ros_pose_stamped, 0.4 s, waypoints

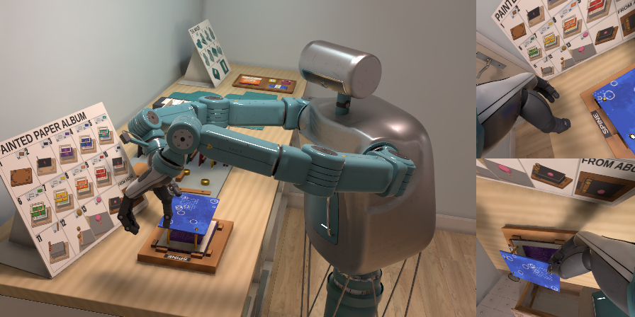R 601 70 95, -34 93 -12, -1 -13 -99, 0, tips 14 41 124, 21 52 126, 2 53 125. L 703 261 121, -19 6 -98, -93 30 20, 50, tips 15 -14 124, 21 -79 125, 4 -79 125. Base. Camera 933 1384 717, -32 -88 -35, -95 31 9
right_pose: {position: {x: 0.6013, y: 0.0697, z: 0.0954}, orientation: {x: -0.741, y: -0.108, z: 0.132, w: 0.650}}
right_gripper: {position: 0.0000}
right_thumb: {thumb_x: 0.0140, thumb_y: 0.0414, thumb_z: 0.1243}
right_index: {index_x: 0.0207, index_y: 0.0524, index_z: 0.1256}
right_middle: {middle_x: 0.0021, middle_y: 0.0530, middle_z: 0.1247}
left_pose: {position: {x: 0.7031, y: 0.2605, z: 0.1210}, orientation: {x: 0.587, y: -0.803, z: -0.083, w: 0.060}}
left_gripper: {position: 0.0501}
left_thumb: {thumb_x: 0.0151, thumb_y: -0.0142, thumb_z: 0.1241}
left_index: {index_x: 0.0210, index_y: -0.0793, index_z: 0.1252}
left_middle: {middle_x: 0.0044, middle_y: -0.0793, middle_z: 0.1251}
base: {forward: 0.0000, left: 0.0000, turn_left: 0.000}

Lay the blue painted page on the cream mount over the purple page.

right_pose: {position: {x: 0.6014, y: 0.0695, z: 0.0921}, orientation: {x: -0.741, y: -0.108, z: 0.132, w: 0.650}}
right_thumb: {thumb_x: 0.0182, thumb_y: 0.0794, thumb_z: 0.1023}
right_index: {index_x: 0.0187, index_y: 0.0245, index_z: 0.1096}
right_middle: {middle_x: 0.0048, middle_y: 0.0404, middle_z: 0.1180}
left_pose: {position: {x: 0.7032, y: 0.2606, z: 0.1208}, orientation: {x: 0.587, y: -0.803, z: -0.083, w: 0.060}}
left_thumb: {thumb_x: 0.0153, thumb_y: -0.0140, thumb_z: 0.1240}
left_index: {index_x: 0.0210, index_y: -0.0794, index_z: 0.1251}
left_middle: {middle_x: 0.0044, middle_y: -0.0789, middle_z: 0.1251}
